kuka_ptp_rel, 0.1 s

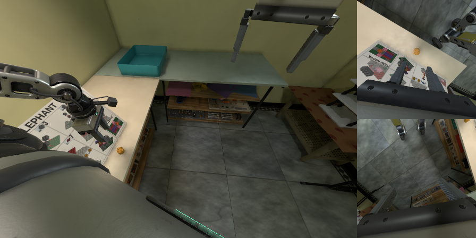R joints 104 11 -71 77 -81 114 -110, 444 -24 1219, 0 0 -100, 0 100 0, 110. L joints 31 114 -62 135 -95 55 -27, 219 406 949, -1 -1 -100, -82 -58 1, 50. Torso joints 474. Base. Head 25 50. Camera 110 33 1343, 58 27 -77, 42 -91 0

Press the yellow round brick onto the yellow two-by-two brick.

L: PTP_REL {A1 -1.63, A2 -3.14, A3 -1.84, A4 -1.66, A5 -4.18, A6 -1.67, A7 2.91}
